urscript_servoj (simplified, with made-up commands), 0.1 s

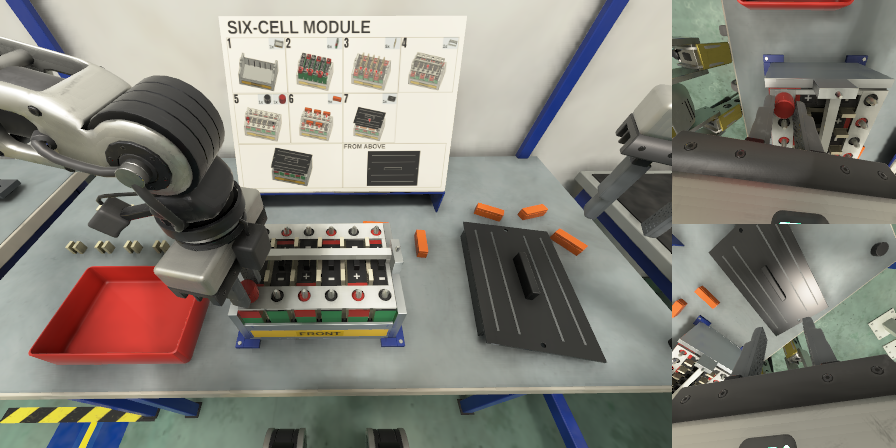R joints 115 79 -93 125 -73 105 -103, 320 -320 217, 0 0 -100, -49 -87 0, 44. L joints 114 39 -109 136 -79 74 -9, 280 114 127, 0 0 -100, 98 -21 0, 23. Torso joints 412. Base. Head 0 49. Camera 118 0 432, 66 0 -75, 0 -100 0
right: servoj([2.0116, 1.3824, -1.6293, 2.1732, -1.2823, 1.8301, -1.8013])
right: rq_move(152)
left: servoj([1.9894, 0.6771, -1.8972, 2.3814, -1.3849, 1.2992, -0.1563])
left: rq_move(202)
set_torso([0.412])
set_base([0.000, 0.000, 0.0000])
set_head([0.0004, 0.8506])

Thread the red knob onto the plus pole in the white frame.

right: servoj([2.0107, 1.3816, -1.6299, 2.1734, -1.2829, 1.8293, -1.8007])
left: servoj([1.9541, 0.6809, -1.8709, 2.3811, -1.4027, 1.3283, -0.6099])
left: rq_move(225)
